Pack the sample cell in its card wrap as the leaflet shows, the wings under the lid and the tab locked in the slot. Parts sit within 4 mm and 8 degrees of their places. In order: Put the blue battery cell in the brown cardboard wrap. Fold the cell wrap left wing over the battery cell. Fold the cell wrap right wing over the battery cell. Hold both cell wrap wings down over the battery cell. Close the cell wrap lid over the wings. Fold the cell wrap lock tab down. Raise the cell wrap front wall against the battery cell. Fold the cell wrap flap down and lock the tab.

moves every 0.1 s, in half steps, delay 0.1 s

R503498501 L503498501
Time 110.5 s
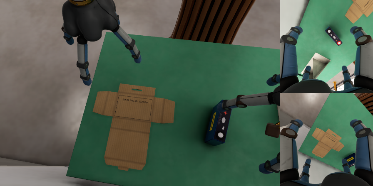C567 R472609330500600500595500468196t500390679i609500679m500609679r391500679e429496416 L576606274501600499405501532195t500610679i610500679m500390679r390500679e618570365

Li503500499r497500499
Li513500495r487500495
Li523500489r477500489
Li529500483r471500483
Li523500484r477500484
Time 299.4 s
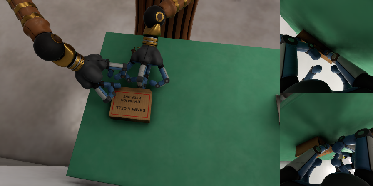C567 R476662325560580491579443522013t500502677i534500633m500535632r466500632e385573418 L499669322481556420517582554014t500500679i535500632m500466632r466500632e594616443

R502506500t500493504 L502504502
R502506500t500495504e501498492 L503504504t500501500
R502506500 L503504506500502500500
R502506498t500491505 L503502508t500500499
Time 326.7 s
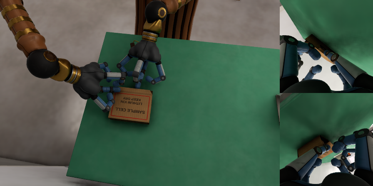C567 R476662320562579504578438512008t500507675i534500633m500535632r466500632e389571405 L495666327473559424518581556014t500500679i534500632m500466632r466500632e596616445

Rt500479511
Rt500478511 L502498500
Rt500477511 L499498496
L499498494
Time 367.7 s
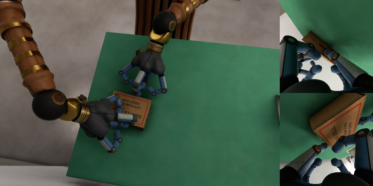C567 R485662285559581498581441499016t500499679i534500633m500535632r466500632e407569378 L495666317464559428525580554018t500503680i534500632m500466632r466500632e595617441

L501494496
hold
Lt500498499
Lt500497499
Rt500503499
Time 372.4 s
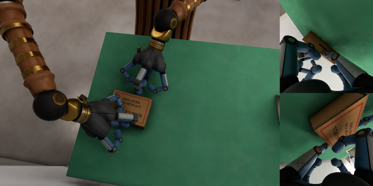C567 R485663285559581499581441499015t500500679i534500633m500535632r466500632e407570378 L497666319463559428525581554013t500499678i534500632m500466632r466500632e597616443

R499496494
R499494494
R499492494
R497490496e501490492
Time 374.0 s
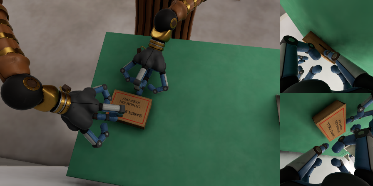C567 R476646288559581498581441499015t500500679i534500633m500535632r466500632e396562383 L497666319463559428525581554014t500500678i534500632m500466632r466500632e597616443

R464474537e467486532
R464474535e470490534
R466476535e474492533
R466476535e474490533
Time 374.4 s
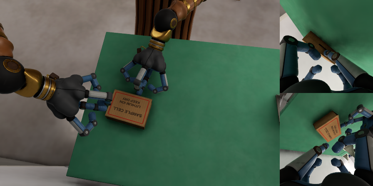C567 R467640296559581498581441499015t500500679i534500633m500535632r466500632e388559392 L497666319463559428525581554014t500500678i534500632m500466632r466500632e597616443

R464478537e474490535
R464480539e476492537
R468482536e480494534
R482490524e489496518
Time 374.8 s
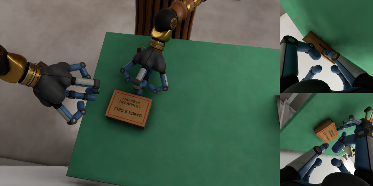C567 R459635304559581498581441499015t500500679i534500633m500535632r466500632e381557401 L497666319463559428525581554014t500500678i534500632m500466632r466500632e597616443

hold
hold
hold
L505496507
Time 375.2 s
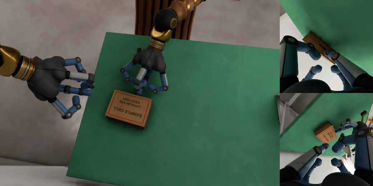C567 R456634306559581499581441499015t500500679i534500633m500535632r466500632e380556404 L497666319463559428525581554014t500500678i534500632m500466632r466500632e597616443

L509492515
L513486518
L517482515
L521480512502498500500
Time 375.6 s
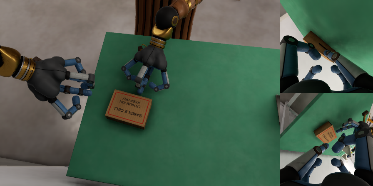C567 R456634306559581499581441499015t500500679i534500633m500535632r466500632e380556404 L498664321463559428525581554014t500500678i534500632m500466632r466500632e598616445

L523476512504498499500
L532466510506498499500
L542456509508496499500
L554446504509494496500
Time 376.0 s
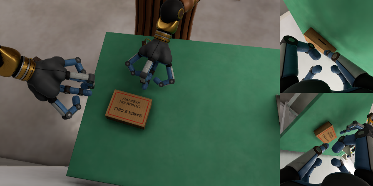C567 R456634306559581499581441499015t500500679i534500633m500535632r466500632e380556404 L503659324465561429525579556014t500500678i534500632m500466632r466500632e601615449

L561440501511492496500
L563440499513492496500
L560442495513492496500e499504486
L562442493515492495500
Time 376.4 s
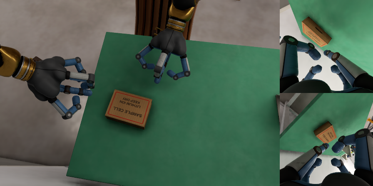C567 R456634306559581499581441499015t500500679i534500633m500535632r466500632e380556404 L516647325470568433524573564014t500500678i534500632m500466632r466500632e603614451

L565440490515492495500
L565442488513492496500
L563448488513492496500
L555454490513494496500
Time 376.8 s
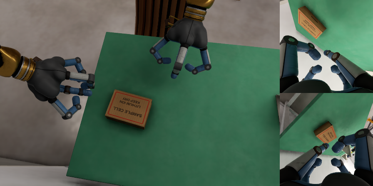C567 R456634306559581499581441499015t500500679i534500633m500535632r466500632e380556404 L530634323475575439522566572014t500500678i534500632m500466632r466500632e601615448

L546458487509494496500
L538466487508494499500
L530476488506496499500
L519486494
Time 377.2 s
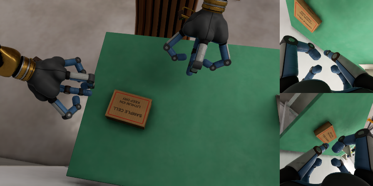C567 R456634306559581499581441499015t500500679i534500633m500535632r466500632e380556404 L540626321479580444520560578014t500500678i534500632m500466632r466500632e597616442

hold
hold
hold
Rt500494503i501500504m500501505r499500505
Rt500472509i512500524m500511525r488500525
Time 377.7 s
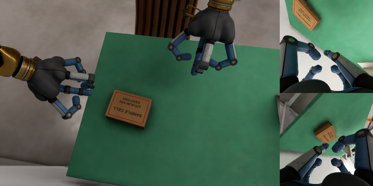C567 R456634306559581499581441499015t500500679i534500633m500535632r466500632e379556404 L542624320480581445520558579014t500500678i534500632m500466632r466500632e596617440

Rt500432511i540500544m500540544r460500544
Rt500410501i559500540m500559540r441500540
Rt500425491i556500520m500556520r444500520
hold
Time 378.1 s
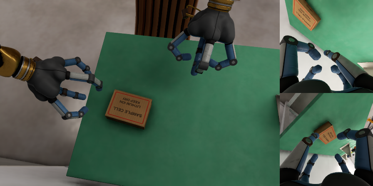C567 R456634306559581499581441499117t500435691i571500676m500571676r429500676e379556404 L542624320480581445520558579014t500500678i534500632m500466632r466500632e596617440

Rt500483493m500513499
Rt500493497i509500499m500510499r491500499
Ri507500499m500507499r493500499
Rt500501500
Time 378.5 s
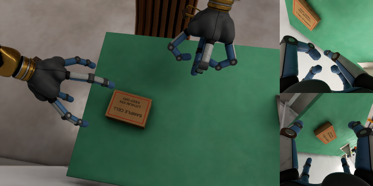C567 R456634306559581499581441499194t500392679i605500679m500605680r395500680e379556404 L542624320480581445520558579014t500500678i534500632m500466632r466500632e596617440

Rt500499500
Rt500499500
Lt500506503i501500505m500498505r498500505
Lt500532511i512500525m500488525r488500525
Lt500571511i540500544m500460544r460500544
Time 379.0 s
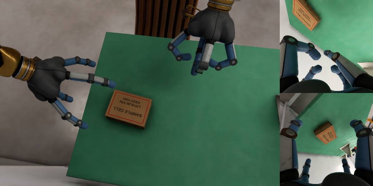C567 R456634306559581499581441499196t500390679i609500679m500610679r391500679e379556404 L542624320480581445520558579016t500501679i534500633m500466633r466500633e596617440

Lt500584501i560500539m500441539r441500539
Lt500575489i557500520m500444520r443500520
hold
Li519501498m500481498r481500498
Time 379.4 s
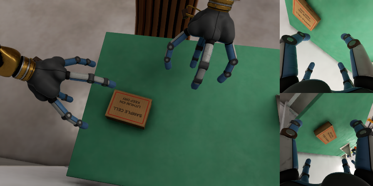C567 R456634306559581499581441499196t500390679i609500679m500610679r391500679e379556404 L542624320480581445520558579162t500591686i591499680m500409681r409500680e596617440

Li509501499r491500499
hold
Li501500500
Lm500499500
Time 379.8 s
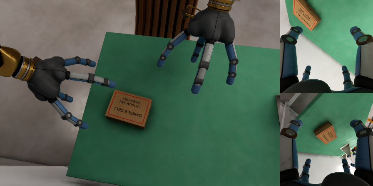C567 R456634306559581499581441499196t500390679i609500679m500610679r391500679e379556404 L542624320480581445520558579195t500610679i610500679m500391679r390500679e596617440

hold
hold
hold
hold
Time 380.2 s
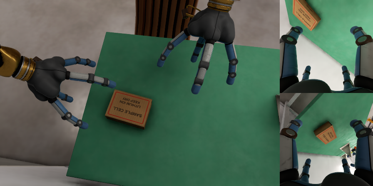C567 R456634306559581499581441499196t500390679i609500679m500610679r391500679e379556404 L542624320480581445520558579195t500610679i609500679m500390679r390500679e596617440

hold
hold
hold
hold
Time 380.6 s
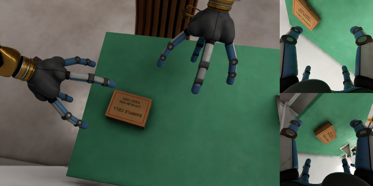C567 R456634306559581499581441499196t500390679i609500679m500610679r391500679e379556404 L542624320480581445520558579195t500610679i609500679m500390679r390500679e596617440

hold
hold
hold
hold
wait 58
done
